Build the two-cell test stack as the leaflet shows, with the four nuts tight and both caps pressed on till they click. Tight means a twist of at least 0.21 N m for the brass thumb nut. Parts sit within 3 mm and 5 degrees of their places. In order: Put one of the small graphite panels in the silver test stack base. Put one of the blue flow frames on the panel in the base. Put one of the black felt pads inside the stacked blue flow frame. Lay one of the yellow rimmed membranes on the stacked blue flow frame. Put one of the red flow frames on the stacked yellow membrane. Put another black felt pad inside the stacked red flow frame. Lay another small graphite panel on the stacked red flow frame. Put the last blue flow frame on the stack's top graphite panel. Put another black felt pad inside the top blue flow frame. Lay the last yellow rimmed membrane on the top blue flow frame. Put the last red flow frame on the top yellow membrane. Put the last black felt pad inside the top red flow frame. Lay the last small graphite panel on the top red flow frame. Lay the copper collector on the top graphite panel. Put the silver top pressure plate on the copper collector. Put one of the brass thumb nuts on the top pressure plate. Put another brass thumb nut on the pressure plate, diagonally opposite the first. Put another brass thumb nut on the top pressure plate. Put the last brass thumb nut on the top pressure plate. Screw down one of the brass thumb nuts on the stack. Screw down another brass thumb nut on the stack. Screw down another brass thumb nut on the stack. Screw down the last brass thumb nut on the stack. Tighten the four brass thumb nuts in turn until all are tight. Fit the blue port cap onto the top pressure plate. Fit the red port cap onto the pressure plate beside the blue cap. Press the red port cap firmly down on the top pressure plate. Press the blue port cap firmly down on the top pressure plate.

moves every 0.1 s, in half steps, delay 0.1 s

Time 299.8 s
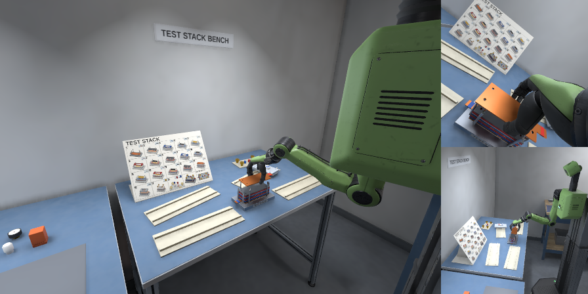C519 R546607451494599511445488582053t515513624i523581625m506581625r490542556e623583386

hold
R492504508500500500500
hold
R500498498
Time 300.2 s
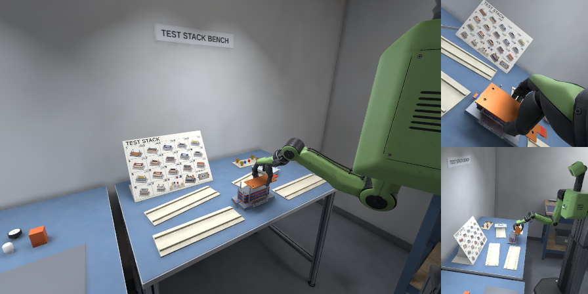C519 R548607448493599511444487582053t515513624i523581625m506581625r490542556e625583384

hold
hold
hold
hold
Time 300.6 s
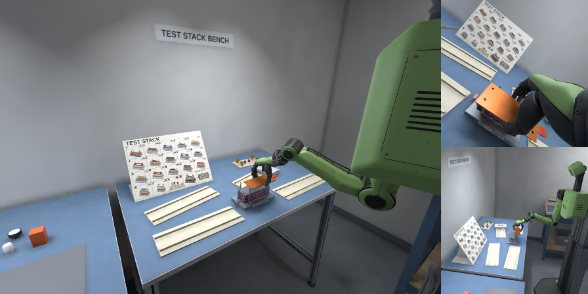C519 R548606447493599512444487582053t515513624i523581625m506581625r490542556e625583384

hold
hold
R499498504
R493502514500502500500
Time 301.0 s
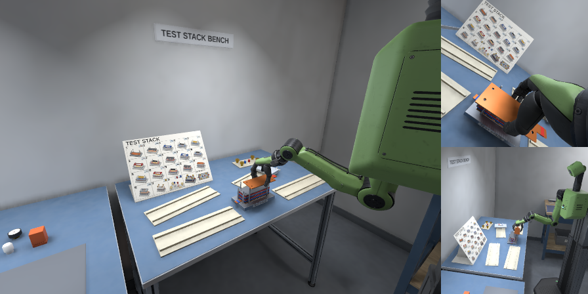C519 R548606448493599512444487582053t515513624i523581625m506581625r490542556e625583385

R487508524
R487510530500504500500
R487510532500504500500t501520497i500491499r500501500
R487508530500504500500
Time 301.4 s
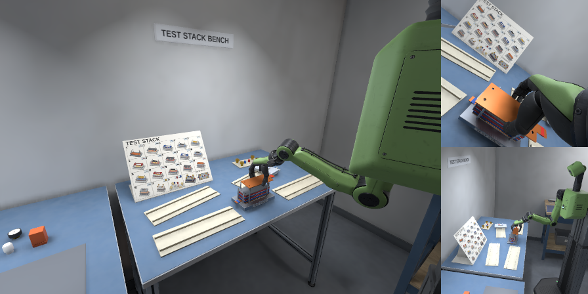C519 R545609453494599511446487583053t515513624i523581625m506581625r490542556e621583388

R491510521
R495510512
R499508504
R502504500
